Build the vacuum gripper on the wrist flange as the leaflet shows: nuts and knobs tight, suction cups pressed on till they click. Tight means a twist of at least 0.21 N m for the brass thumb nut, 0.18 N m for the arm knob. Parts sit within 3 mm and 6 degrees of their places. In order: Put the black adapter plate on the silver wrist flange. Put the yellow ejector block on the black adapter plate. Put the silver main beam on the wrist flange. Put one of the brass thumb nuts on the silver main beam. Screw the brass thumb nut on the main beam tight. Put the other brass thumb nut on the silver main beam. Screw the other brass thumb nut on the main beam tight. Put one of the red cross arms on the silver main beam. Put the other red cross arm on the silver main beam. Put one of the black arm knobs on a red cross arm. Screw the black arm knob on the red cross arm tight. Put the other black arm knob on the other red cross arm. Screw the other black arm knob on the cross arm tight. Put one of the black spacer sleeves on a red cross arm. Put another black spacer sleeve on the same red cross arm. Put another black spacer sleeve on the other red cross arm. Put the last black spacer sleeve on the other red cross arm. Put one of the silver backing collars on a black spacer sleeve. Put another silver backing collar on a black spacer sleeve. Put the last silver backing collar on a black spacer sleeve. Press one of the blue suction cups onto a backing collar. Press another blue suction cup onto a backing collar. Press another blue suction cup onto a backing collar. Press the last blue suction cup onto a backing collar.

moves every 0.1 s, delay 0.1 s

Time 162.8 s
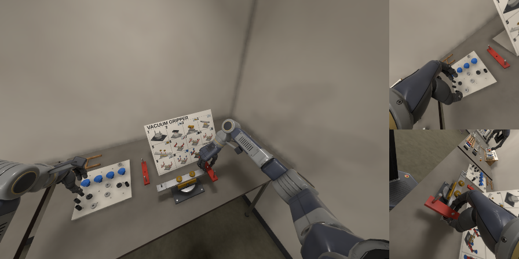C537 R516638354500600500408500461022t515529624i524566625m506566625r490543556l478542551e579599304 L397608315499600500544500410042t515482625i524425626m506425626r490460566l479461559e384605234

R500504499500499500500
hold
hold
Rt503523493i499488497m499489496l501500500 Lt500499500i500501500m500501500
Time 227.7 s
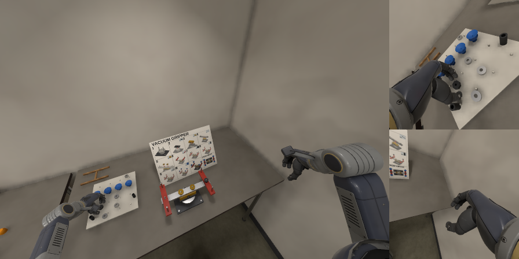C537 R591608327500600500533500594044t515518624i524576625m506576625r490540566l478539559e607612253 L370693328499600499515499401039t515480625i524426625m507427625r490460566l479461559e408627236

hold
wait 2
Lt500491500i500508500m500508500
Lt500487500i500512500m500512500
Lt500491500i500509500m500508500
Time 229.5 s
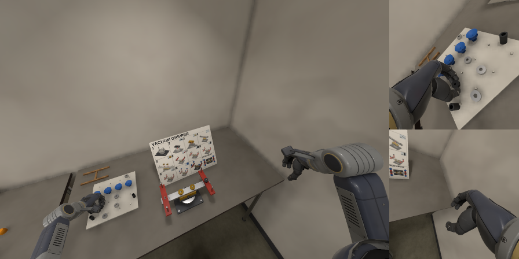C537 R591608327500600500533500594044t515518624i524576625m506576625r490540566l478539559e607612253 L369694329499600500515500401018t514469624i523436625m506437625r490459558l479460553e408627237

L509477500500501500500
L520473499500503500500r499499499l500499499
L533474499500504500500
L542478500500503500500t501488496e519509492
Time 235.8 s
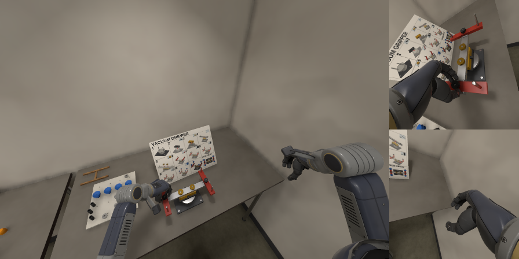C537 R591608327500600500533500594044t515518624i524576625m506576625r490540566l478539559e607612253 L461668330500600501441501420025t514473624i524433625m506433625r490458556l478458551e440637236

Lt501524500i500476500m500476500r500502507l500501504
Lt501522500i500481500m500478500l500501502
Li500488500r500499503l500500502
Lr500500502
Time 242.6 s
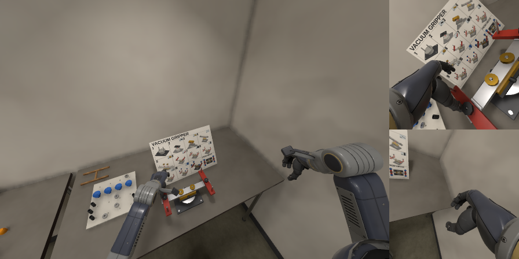C537 R591608327500600500533500594044t515518624i524576625m506576625r490540566l478539559e607612253 L460667346499599517497517401092t506507623i524401625m506401625r490459566l478460559e439637238

L511500495501497499500t511497502
L510500490500497499500t513501501
L508500487499497499500t513505500
L503501485t511511499
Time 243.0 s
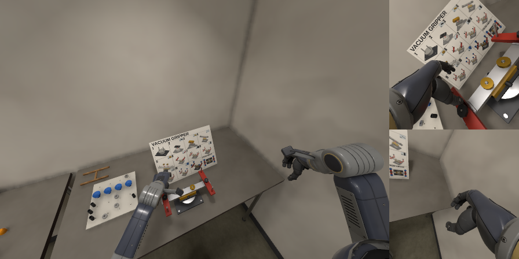C537 R591608326500600500533500594044t515518624i524576625m506576625r490540566l478539559e607612252 L463666345499598518500518402078t514494626i524401625m506401625r490459566l478460559e440637236

L497501485500499500500t505514498
L491499489t500514497e529498486
L489499493t497509498
L491500497t495505498
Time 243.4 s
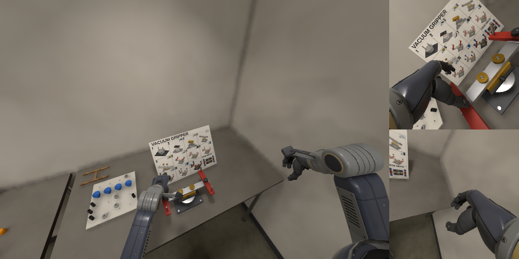C537 R591608327500600500533500594044t515518624i524576625m506576625r490540566l478539559e606612253 L462666341499598517502517402092t523508624i524401625m506401625r490459566l478460559e451637231

Lt494501499
Lt494499500
Lt494497501
L498499499t494495501
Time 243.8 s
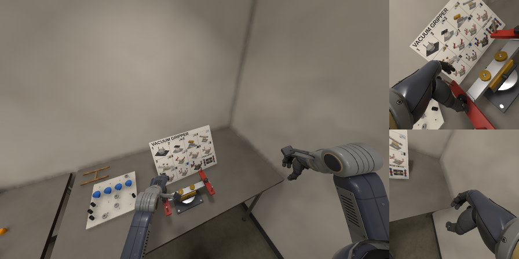C537 R591608327500600500533500594044t515518624i524576625m506576625r490540566l478539559e607612253 L461667340499599517502517401096t517513623i524401625m506401625r490459566l478460559e454636229

L494499500t496493501
L490499503t497493501
L491499507t498493502
L493499510t498492502
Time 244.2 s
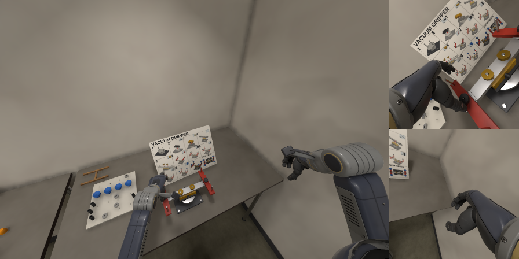C537 R591608327500600500533500594044t515518624i524576625m506576625r490540566l478539559e606612253 L458666341499599517502517401095t514511623i524401625m506401625r490459566l478460559e453637231

L498499511t500490502
L504500510t502490502
L508500508t504492502
L510500504t505495502
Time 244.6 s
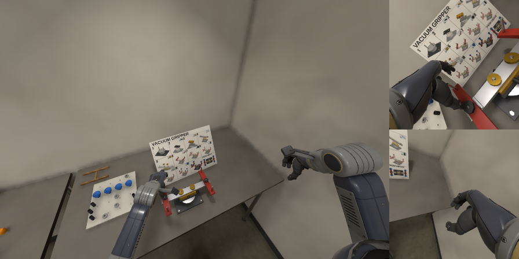C537 R591608327500600500533500594044t515518624i524576625m506576625r490540566l478539559e607612253 L459666346499599517501517401086t510502624i524401625m506400625r490459566l478460559e441637236

L511499499t505499501
L511499495t505502500
L508499491t503504499
L505500489t502507499
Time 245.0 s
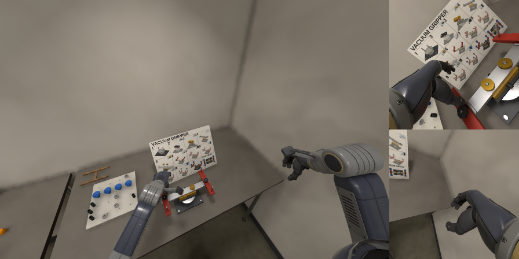C537 R591608326500600500533500594044t515518624i524576625m506576625r490540566l478539559e607612252 L463666346499598517502517402081t515497626i524401625m506401625r490459566l478460559e438637239

L501501487t501511498
L496501487t500514498
L491500489t496513497e530498486
L487500493t494511497e523497491
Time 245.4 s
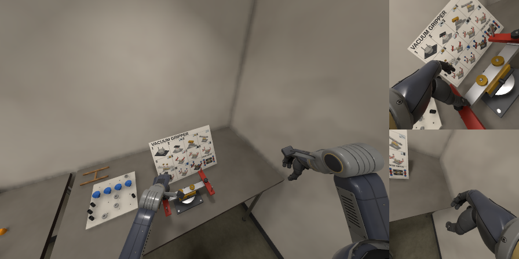C537 R591608326500600500533500594044t515518624i524576625m506576625r490540566l478539559e606612252 L464666341500598517502517402087t521503625i524401625m506401625r490459566l478460559e448637232

L484500497t493507498e509499498
L484499501t492503499e496501503
L488499506t494498500
L493499509t496496501
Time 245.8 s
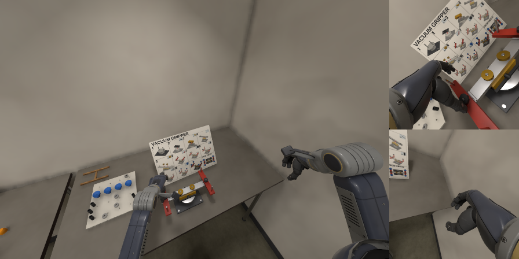C537 R591607327500600500533500594044t515518624i524576625m506576625r490540566l478539559e607612253 L459666341499599517502517402096t514514622i524401625m506401625r490459566l478460559e454637230

L499500509t499495501
L503501509t501493502
L506501507t503491502
L510501505t506491503
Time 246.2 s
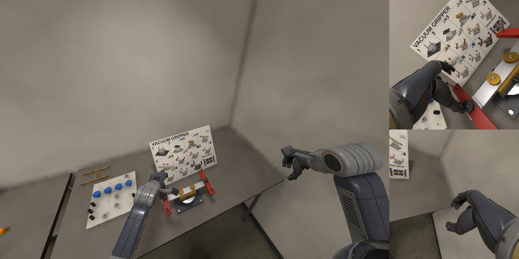C537 R591607327500600500533500594044t515518624i524576625m506576625r490540566l478539559e607612253 L458667346499599517501517401096t508512622i524401625m506400625r490459566l478460559e442637236

L512500501t509492503
L513500496t511495502
L513501491t514497502
L511502487t516503501
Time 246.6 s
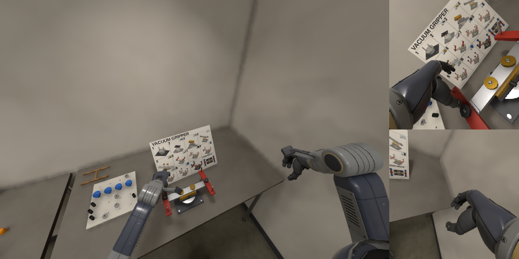C537 R591607327500600500533500594044t515518624i524576625m506576625r490540566l478539559e607612252 L462666346499598517501517402081t507497625i524401625m506401625r490459566l478460559e438637239

L505501485t514510499
L499501486t508514498e542498481
L492499489t500514497
L489499493t497509498
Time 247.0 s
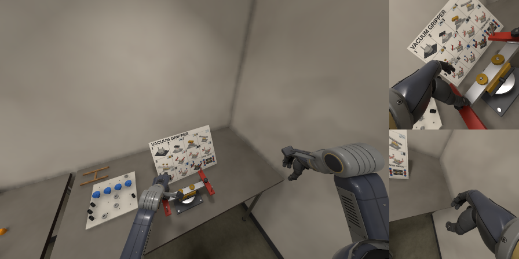C537 R591608326500600500533500594044t515518624i524576625m506576625r490540566l478539559e606612253 L463667341499599517502517401087t525503625i524401625m506401625r490459566l478460559e450637232

L487500498
L487500503t495502500
L489500507t493499500
L492500510t492494501
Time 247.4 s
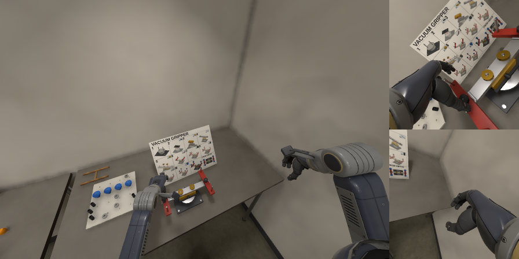C537 R591608327500600500533500594044t515518624i524576625m506576625r490540566l478539559e607612253 L459667341499599517502517401096t523515622i524401625m506401625r490459566l478460559e454637230

L496499511t491489503
L501499512t493486503
L507501509t499487503e468498516
L511500505t503488503
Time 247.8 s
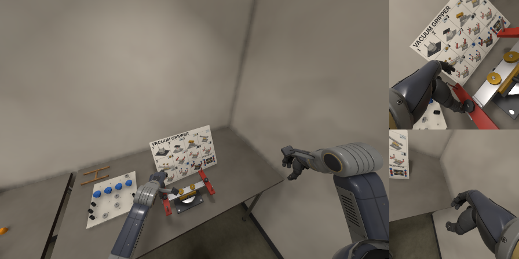C537 R591607327500600500533500594044t515518624i524576625m506576625r490540566l478539559e607612253 L458667346499599517501517401094t509510623i524401625m506401625r490459566l478460559e440637237

L513499500t505492503
L513499495t507496502
L511500490t508500501
L506500488t505504499
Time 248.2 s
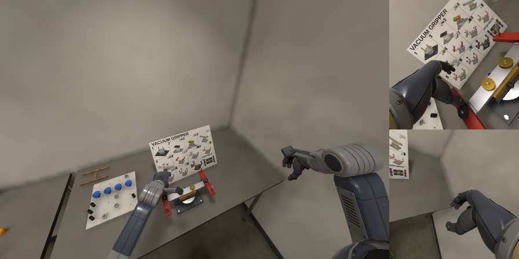C537 R591607326500600500533500594044t515518624i524576625m506576625r490540566l478539559e607612252 L463667346499598517501517402081t513497626i524401625m506401625r490459566l478460559e435637239

L501500487t505508499
L496500487t503513498e552498479
L492500488t499517497e542496485
L488500490t495521496e523496492
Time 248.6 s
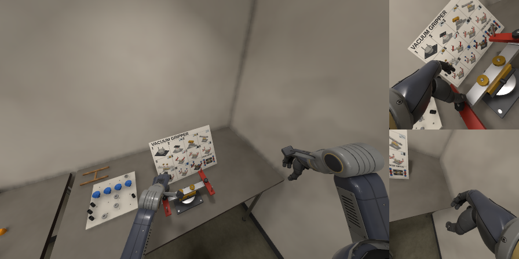C537 R591608326500600500533500594044t515518624i524576625m506576625r490540566l478539559e607612252 L463666341500598518502518402075t523491627i524401625m506401625r490459566l478460559e451637231

L485501494t490523495e505499498
L483501498t488526495e495501503
L485501498t486527494e493501503
Lt482527493e495501502
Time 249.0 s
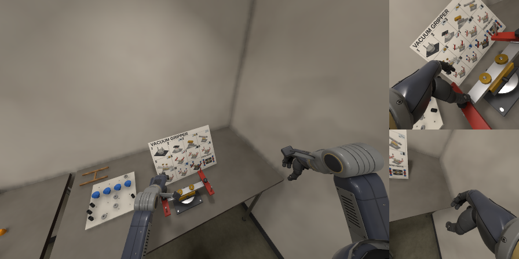C537 R590608326500600500533500594044t515518624i524576625m506576625r490540566l478539559e606612252 L460666341500598518503518402081t533497625i524401625m506401625r490459566l478460559e456636229

L490501496t477526492
Lt474527492
Lt472526491
L490501498t469526490
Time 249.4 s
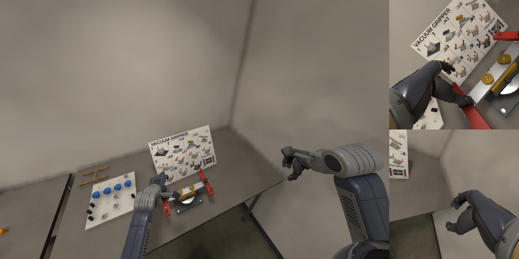C537 R590608326500600500533500594044t515518624i524576625m506576625r490540566l478539559e606612252 L460666341501598518504518402085t533501625i524401625m506401625r490459566l478460559e455636229

L486501502t469526489
L486501505t468525488
L489501506t468522489
L492501505t468516491e451498520
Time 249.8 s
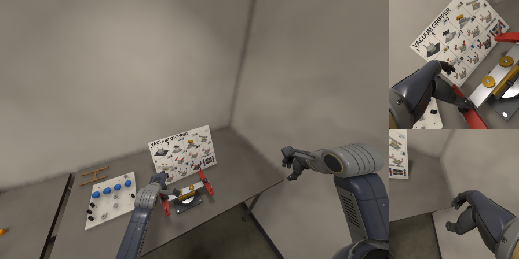C537 R590608326500600500533500594044t515518624i524576625m506576625r490540566l478539559e605612252 L459666344501598518504518402096t531512623i524401625m506401625r490459566l478460559e447637232

L496501504t467511493
L499500501t468506494
L501500497t468500495
L500500493t471498495
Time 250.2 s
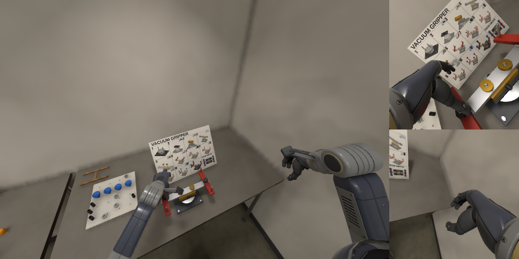C537 R590608326500600500533500594044t515518624i524576625m506576625r490540566l478539559e606612252 L463667346500598518504518402096t520519621i524401625m506401625r490459566l478460559e435637238

L498500491t475496496
L495500490t478497495
L490499488t483499495
L485499489t485501495e549495485
